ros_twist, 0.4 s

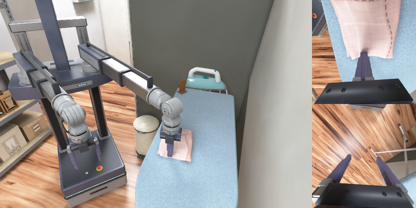R 684 4 894, 0 0 -100, 0 100 0, 80. L 798 323 894, 0 0 -100, 63 77 1, 0. Camera 1253 26 1509, -74 38 -56, 45 89 0

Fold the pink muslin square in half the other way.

right_twist: {linear: {x: 0.000, y: 0.000, z: 0.000}, angular: {x: 0.00, y: 0.00, z: 0.00}}
right_gripper: {position: 0.080}
left_twist: {linear: {x: -0.014, y: -0.001, z: 0.000}, angular: {x: 0.01, y: -0.01, z: 0.00}}
left_gripper: {position: 0.000}
